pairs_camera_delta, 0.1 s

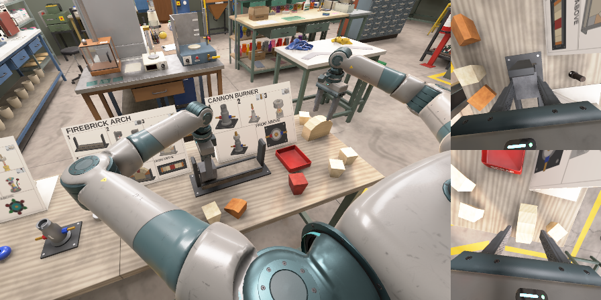R 471 -179 997, 4 74 67, -40 -60 69, 78. L -73 77 828, 4 74 67, -34 -62 70, 56. Base. Camera 693, -4 -74 -68

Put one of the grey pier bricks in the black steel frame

R: position x=+0 y=+0 z=+0 rotation rx=+0.0 ry=+0.0 rz=-0.1 | L: position x=-6 y=+10 z=+5 grip=-10 | base forward=+0 left=+0 turn_left=+0.0
